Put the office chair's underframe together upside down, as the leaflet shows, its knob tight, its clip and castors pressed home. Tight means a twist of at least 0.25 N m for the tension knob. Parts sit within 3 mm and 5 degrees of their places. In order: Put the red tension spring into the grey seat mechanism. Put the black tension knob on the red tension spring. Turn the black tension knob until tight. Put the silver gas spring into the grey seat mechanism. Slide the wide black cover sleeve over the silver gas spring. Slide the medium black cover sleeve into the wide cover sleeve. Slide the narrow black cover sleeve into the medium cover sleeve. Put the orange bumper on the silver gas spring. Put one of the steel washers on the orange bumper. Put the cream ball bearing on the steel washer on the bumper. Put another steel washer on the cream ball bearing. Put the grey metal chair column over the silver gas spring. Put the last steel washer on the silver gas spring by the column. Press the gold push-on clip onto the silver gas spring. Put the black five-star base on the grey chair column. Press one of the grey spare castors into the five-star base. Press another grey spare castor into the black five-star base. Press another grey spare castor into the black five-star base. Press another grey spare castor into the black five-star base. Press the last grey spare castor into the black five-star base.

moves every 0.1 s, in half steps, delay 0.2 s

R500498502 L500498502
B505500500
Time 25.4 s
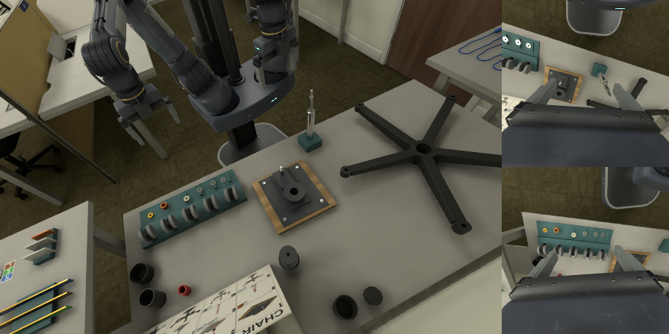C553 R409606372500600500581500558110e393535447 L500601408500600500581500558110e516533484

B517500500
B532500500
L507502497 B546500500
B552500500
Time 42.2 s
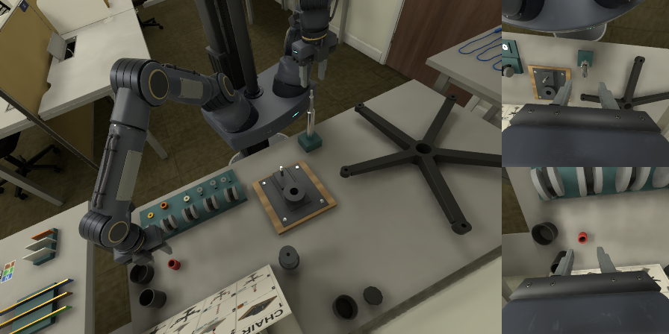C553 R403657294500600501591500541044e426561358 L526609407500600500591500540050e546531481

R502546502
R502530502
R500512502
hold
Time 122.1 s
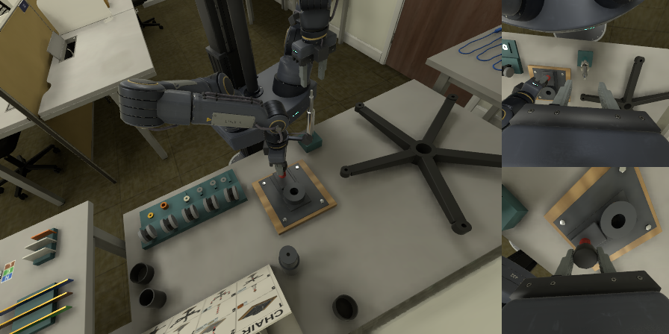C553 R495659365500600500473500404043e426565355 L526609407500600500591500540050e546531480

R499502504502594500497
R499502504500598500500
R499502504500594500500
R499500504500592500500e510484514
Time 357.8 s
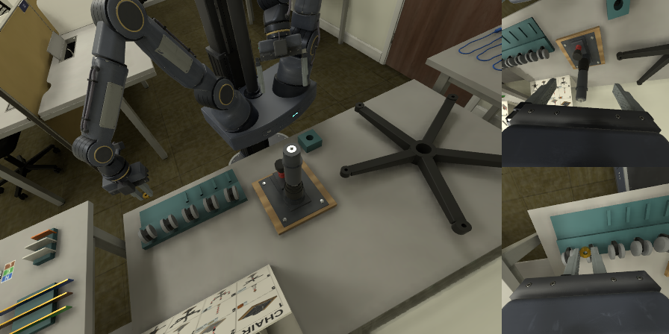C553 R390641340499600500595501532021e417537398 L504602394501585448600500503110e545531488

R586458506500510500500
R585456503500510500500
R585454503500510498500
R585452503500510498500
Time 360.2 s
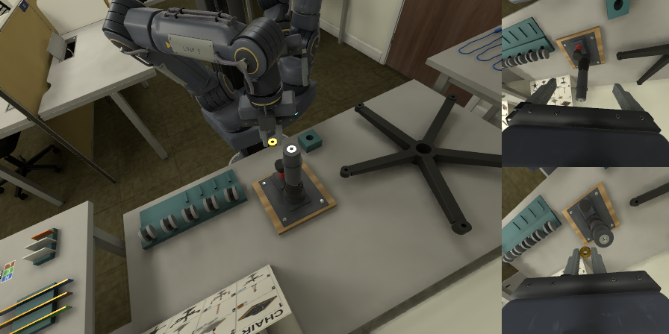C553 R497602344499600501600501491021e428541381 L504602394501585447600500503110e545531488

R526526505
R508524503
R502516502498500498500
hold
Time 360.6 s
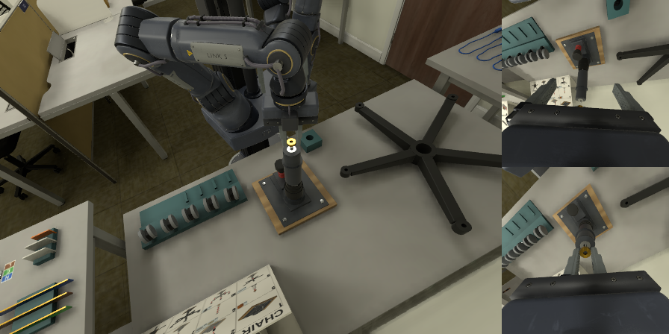C553 R504606345499600501599501490021e432544376 L504602394501585448600500503110e545531488

hold
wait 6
R497500504500500500497
R495500505500500500497
R497502504500500500497
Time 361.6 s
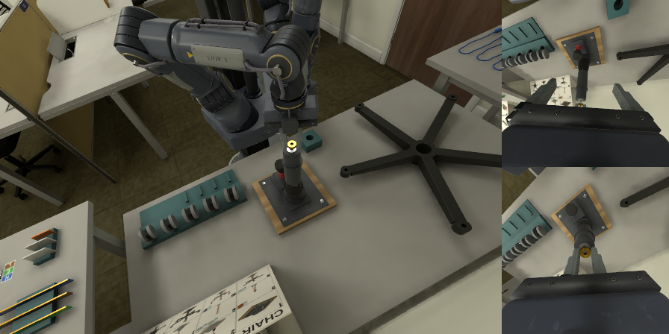C553 R504607345500600500599500489021e432543376 L504602394501585448600500503110e545531488

R500502502500500500497
R500502502500500500497
R499502504500500500497
R499504504500500500497
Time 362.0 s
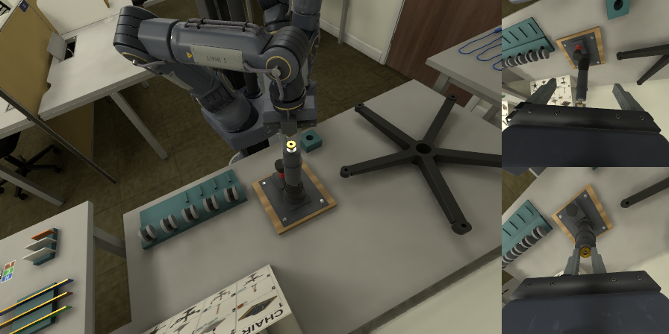C553 R503608345500600500599500489021e432543376 L504602394501585448600500503110e545531488

R500504502500500500497
R500504502500500500497
R500502502500500500497
R500502502498500500497
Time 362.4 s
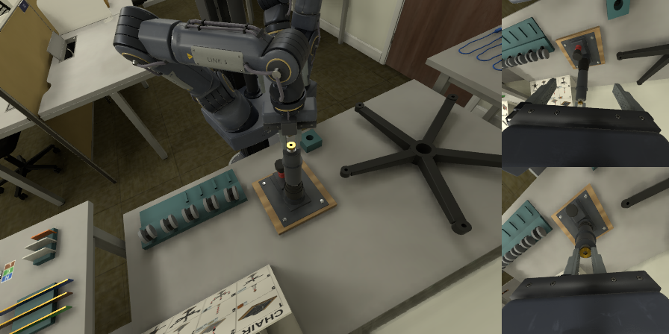C553 R503609345500600501599500489021e432543376 L504602394501585448600500503110e545531488

R500500502498500500497
R499498504500500500497
R500498502500500500497
R500498502500500500497
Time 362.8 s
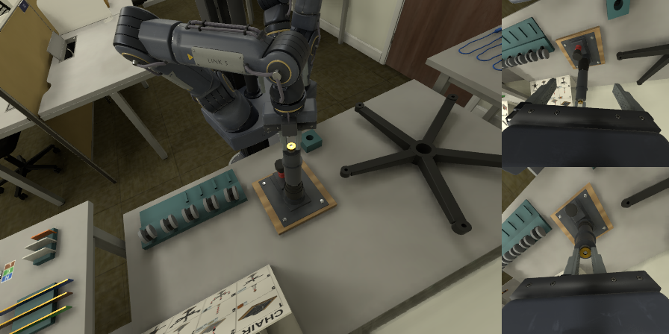C553 R503610345500600500599500489021e432543376 L504602394501585448600500503110e545531488

R500498502500500500497
R500498502500500500497
R500498502500500500497
R500498502500500500497
R499500504500500500497
R499500504500500500492
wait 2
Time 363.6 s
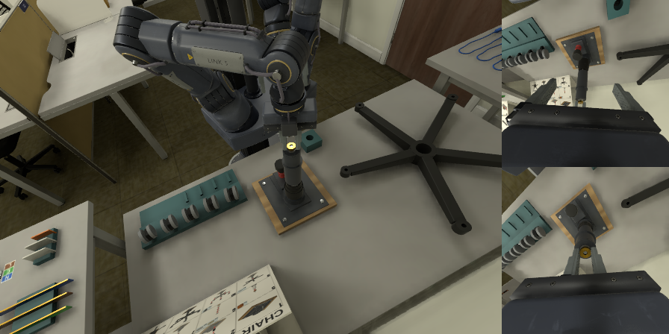C553 R503610345500600500599500489021e432543376 L504602394501585448600500503110e545531488

hold
R500502502
R500504502
R498504502
R498504502
R500504502
R500504500
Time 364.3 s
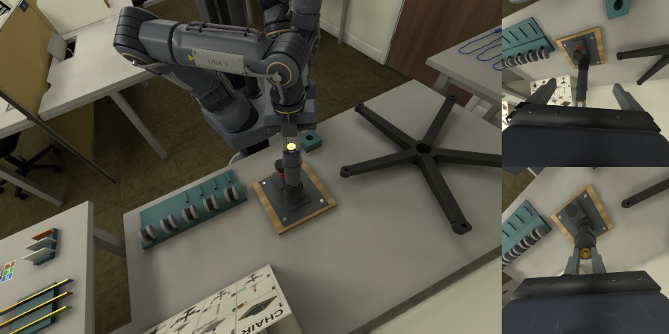C553 R503611345500600500599500489021e431543376 L504602394501585448600500503110e545531488

R498506502
R498508502
R498510502
hold
hold
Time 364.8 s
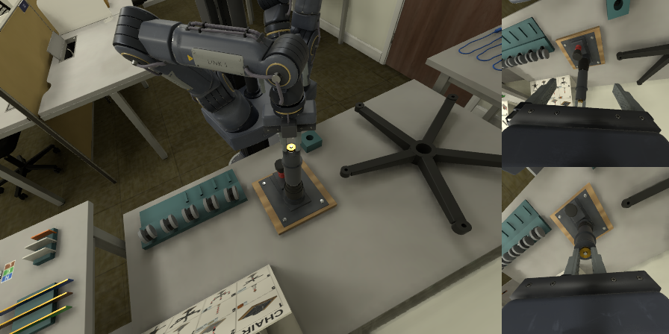C553 R503611345501600500599499490021e431543376 L504602394501585447600500503110e545531488

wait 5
R500512502
R500514502
R498516502
R498518502
hold
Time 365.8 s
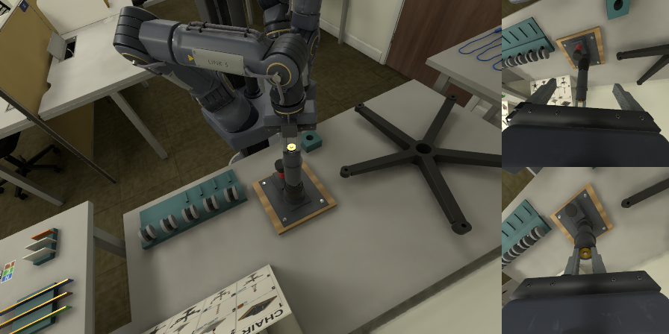C553 R503611345501600500599499490021e432543376 L504602394501585447600500503110e545531488

hold
hold
R498510502
R500504500
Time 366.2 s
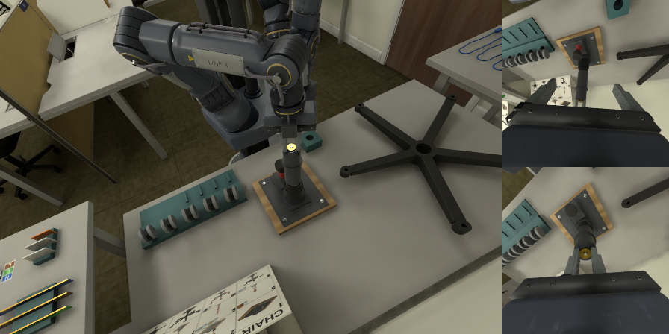C553 R503611345501600500599499490021e432544376 L504602394501585447600500503110e545531488

R500500500
R500496502
R498496502
R498494502
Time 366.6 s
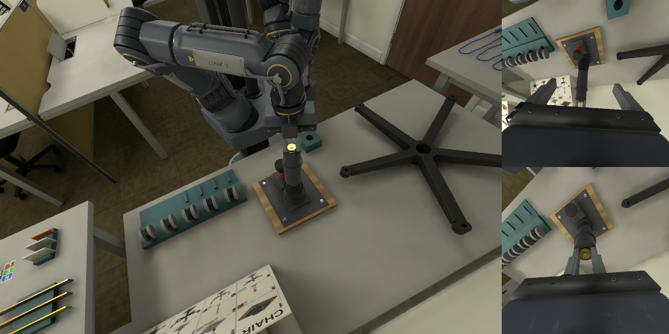C553 R503611345500600500599500490021e432544376 L504602394501585448600500503110e545532488

hold
R499492504
hold
hold
hold
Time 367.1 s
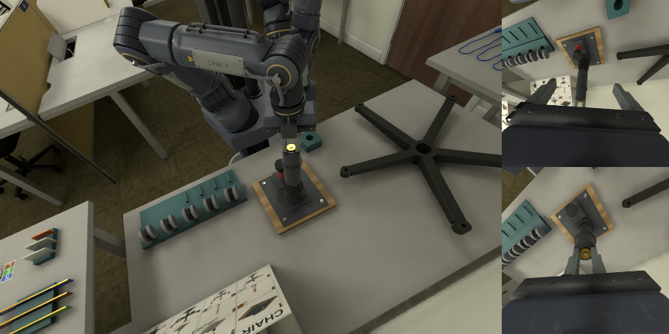C553 R503611345500600500599500489020e432543376 L504602394501585448600500503110e545532488

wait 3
R500494502
R500494502500500500490
R500496502
R500500502500500500540
R500498502500500500540
R500500502500500502540
R500500502500500502540
R497500504500500500535
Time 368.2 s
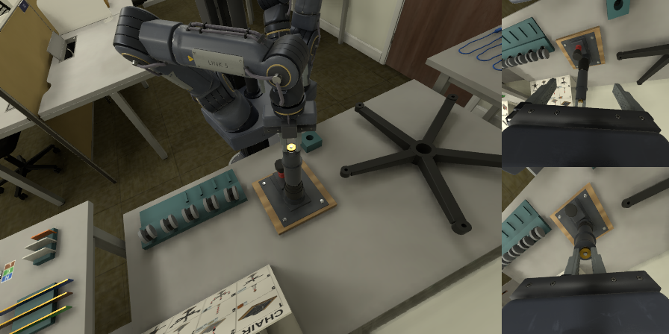C553 R503611345500600500599500489022e432544376 L504602394501585447600500503110e545531488

hold
R500498502
hold
hold
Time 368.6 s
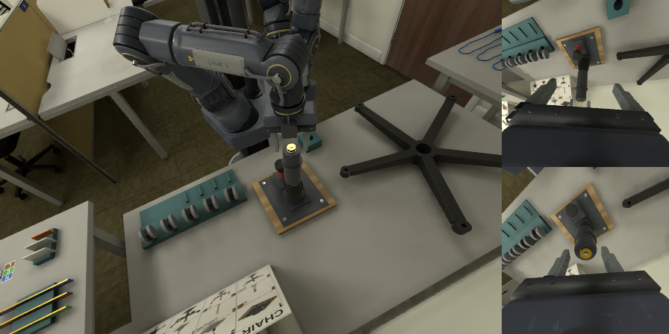C553 R503611345500600500599500489064e432543376 L504602394501585448600500503110e545531488

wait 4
R497498504
hold
hold
hold
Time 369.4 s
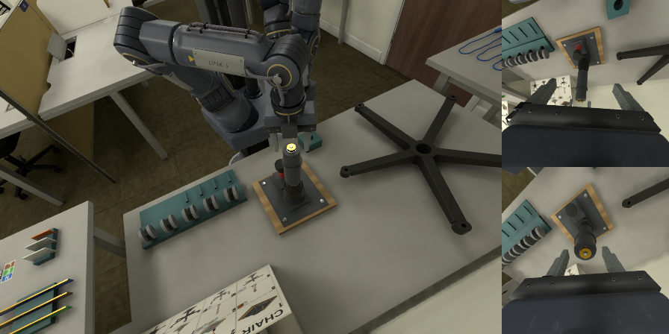C553 R503611345500600500599500489064e432543376 L504602394501585448600500503110e545531488

hold
R500492502e497496493 L500492502e500492500
R500478502e497482493 L500476502e500478500
R500460502e500466498 L500460502e500464500
R499448504e502456502 L499450504e502458502
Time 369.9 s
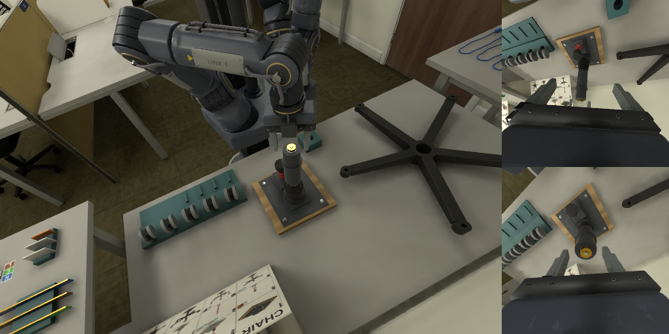C553 R503610345500600500599500489064e431543376 L504600394501585448600500503110e545531488

R499448504e502456502 L499450504e502458502
R500454502e500458500 L500454502e500458500
R500456502e500458498 L500456502e500458498
R500458502e500458498 L500458502e500458500
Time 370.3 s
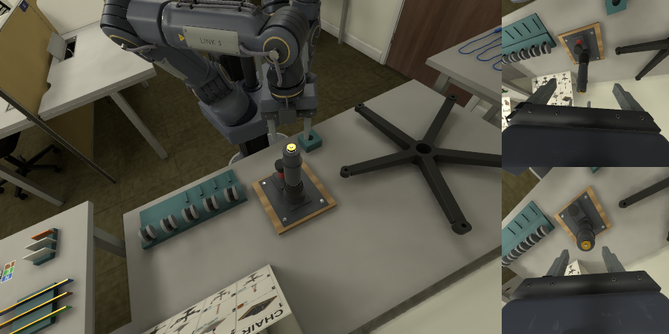C553 R503598345500600500599500489064e431532376 L504589394501585447600501503110e545520488

R500456502e500458500 L500456502e498458500
R500462502e500460498 L498462502e498458498
R500476502e501466496 L500476502e499462496
hold
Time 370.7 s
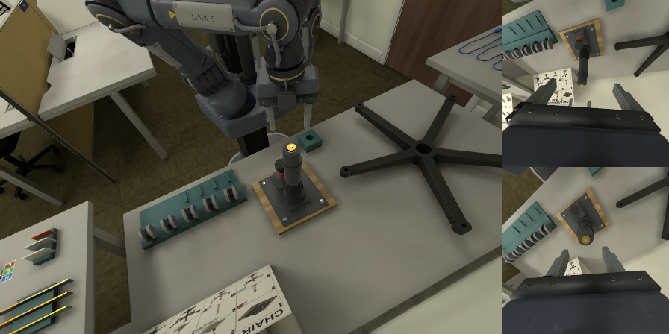C553 R503589345500600500599500489064e431523376 L504580394501585447600500503110e545511488

hold
hold
hold
hold
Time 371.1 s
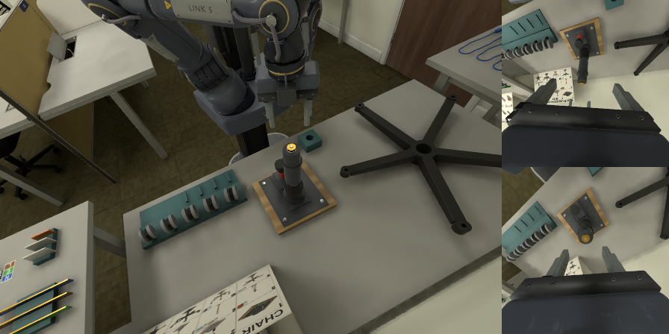C553 R503589345500600500599500489064e431521375 L504579394501585448600500503110e545509488

L520508504500504500500
L542518504502508498493
L566530506504510499500
L580538506506514499500
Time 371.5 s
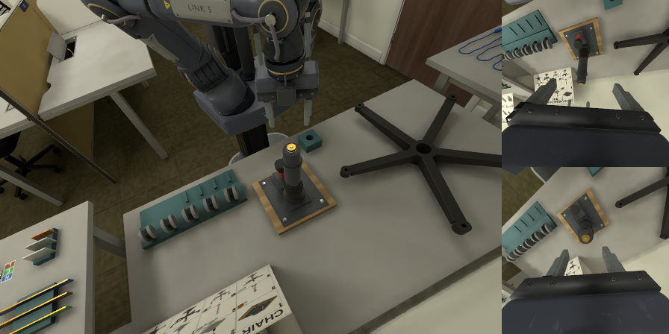C553 R503589345500600500599500489064e431521375 L508581394500585448600500500110e546509489

L588538508506516499500
L590536508507514497493
L588536506507514497500
L589538504507516497494
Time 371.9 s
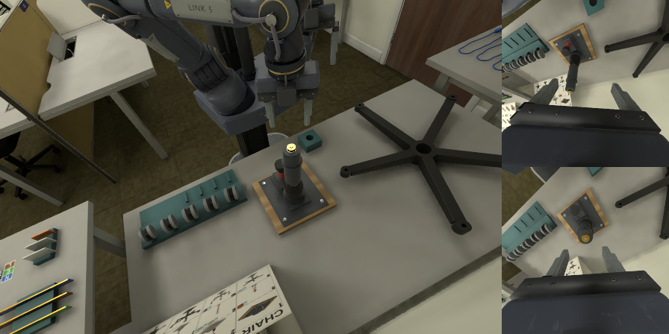C553 R503589345500600500599500489064e431521375 L527590394495588453599500489096e549511493

R500498502 L589538504505516497500
L593540505505516497495
L590538506507516497500
L588536506507516497496
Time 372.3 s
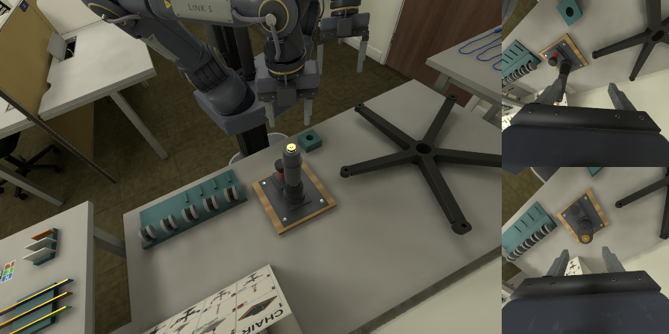C553 R503589345500600500599500489064e431521375 L546598395491590457597499478085e550510490

L588536506505516497500
L590538508505516497495
L590540508507514497500
L586540508507514497496
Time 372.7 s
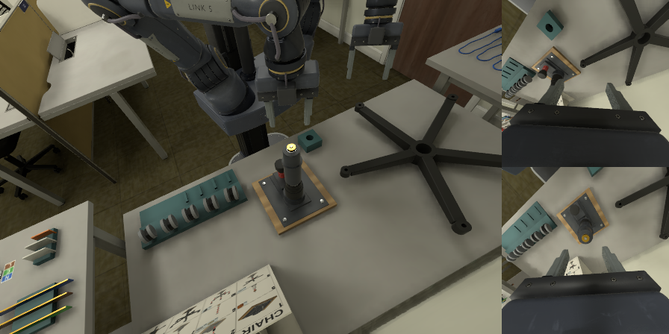C553 R503589345500600500599500489064e431521375 L566607396488592463594499466076e553511480

L588540506507516497500
L586540506505516497495
L586542506505514497500e539526444
L584544507505514497500
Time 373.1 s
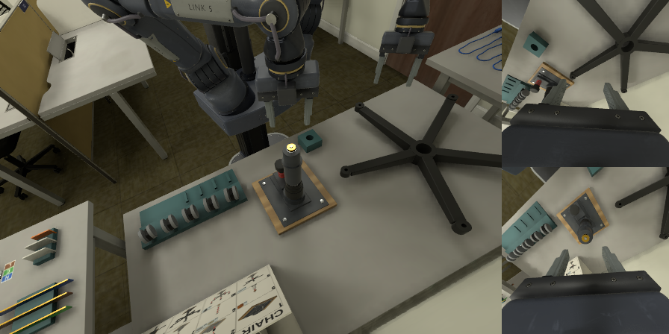C553 R503589345500600500599500489064e431521375 L586616397485594469590500456067e560514468

L580546506505514497500
L576548508505512497500
L572550507503510496500
L568550506503508496503
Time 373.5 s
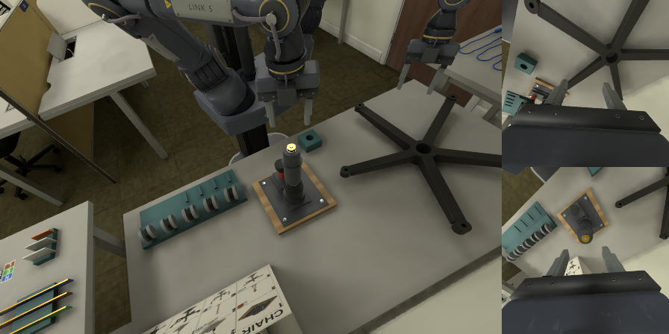C553 R503589345500600500599500489064e431521376 L603626398483595474585500447067e570522458

L568554506502508498500
L568556504502508498500
L566558504500508498500
L564558506501508496496
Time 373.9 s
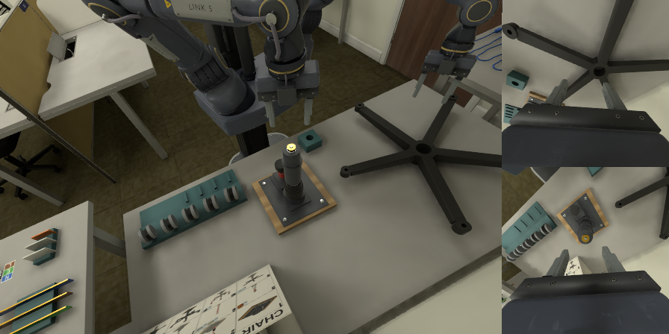C553 R503589345500600500599500489064e431521376 L619638398483596477581500441070e581533451

L564558506503506496500
L562560503502506498500
L548556505500506498500
L531554506500504498500
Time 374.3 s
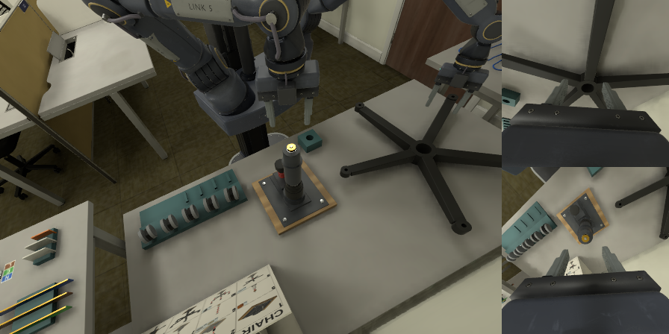C553 R503589345500600500599500489064e431521376 L633651399483596480577501437066e591548447

L515542505
L502526502
L498512502
L498502502
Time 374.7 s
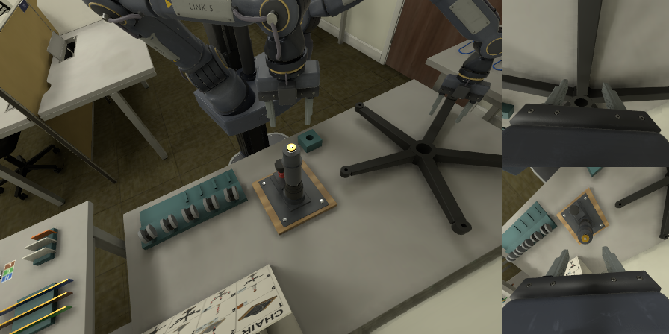C553 R503589345500600500599500489064e431521376 L637661400483596480576500435066e595556445

hold
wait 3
L496496499
hold
hold
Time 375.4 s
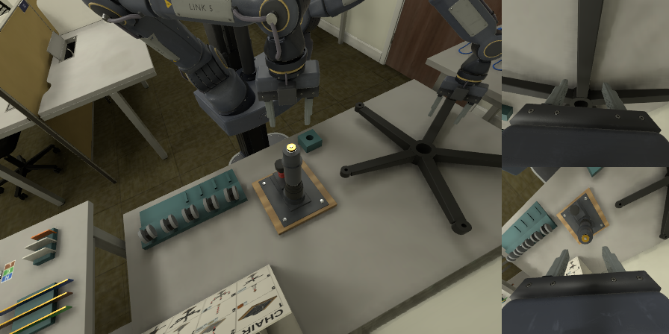C553 R503589345500600500599500489064e431521376 L637661400483596480576500435066e595556445

hold
R500500502
R506504503500496498500
R518512503503488494500
R534520504506478491500e520510481
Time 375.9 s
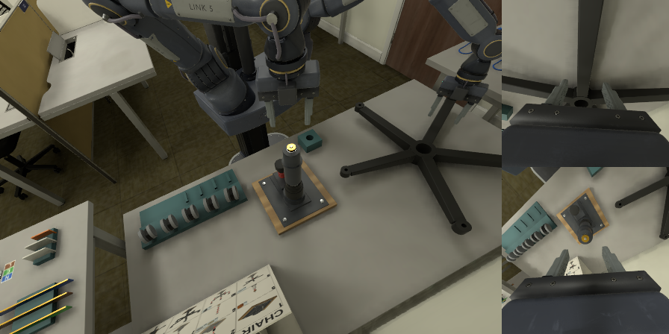C553 R504589345500600500600500490064e431521375 L637661400483596480576500435066e595556445

R548528505508470487500e531512477
R563536510509464483500e538516472
R575544512510458479500e545520467
R583550515508452477500e553524467
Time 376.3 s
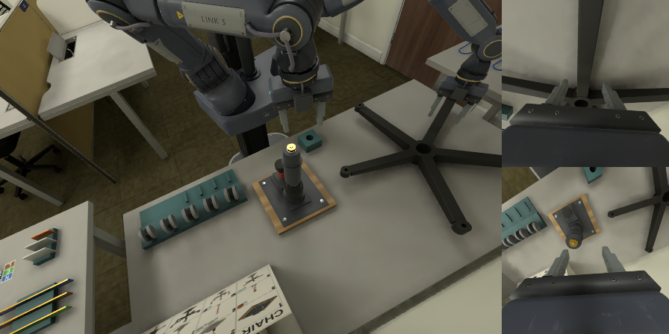C553 R514595346508599507599491511064e437524370 L637661400483596480576500435066e595556445

R594560519507446475500e563528465
R599566524503444472500e573532469
R604572529499444471500e580534474
R600576530495444471500e585536481
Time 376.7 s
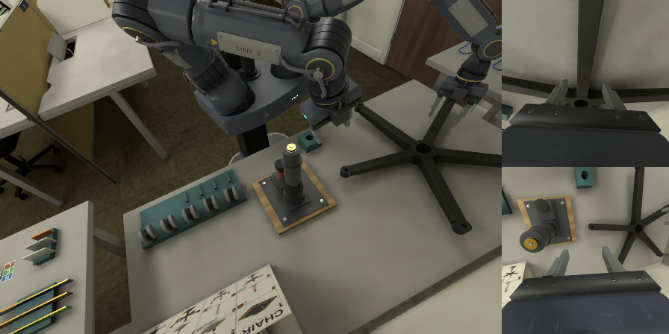C553 R534608350521596518584473547064e450530363 L637661400483596480576500435066e595556445

R599582534491442472500e590536488
R595586536485444473500e592538496
R591590537481446472500e592540507
R581588533478448476500e591540515
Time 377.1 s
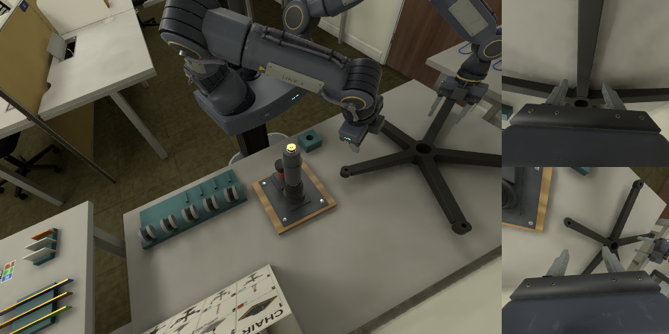C553 R556626357531592524550463578064e469538360 L637661400483596480576500435066e595555445

R571586533473450479500e587538522
R562580530471454480500e579536527
R552578526471456482500e574536530
R543568520472460485500e564532530
